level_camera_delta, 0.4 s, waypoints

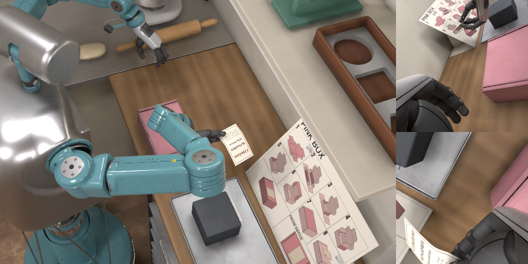R 140 1273 843, 97 13 20, -16 98 14, 0, tips 15 39 124, 21 50 125, 4 50 125. L -88 1270 1136, 0 100 0, -89 0 47, 46, tips 15 -17 125, 21 -77 126, 4 -77 126. Base. Camera 2353, 5 83 56, 100 -6 0

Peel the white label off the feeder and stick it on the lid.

R481501526502468499500t502513495i499493497m500496498 L500500500500500500501t500500500i500500500m500500500
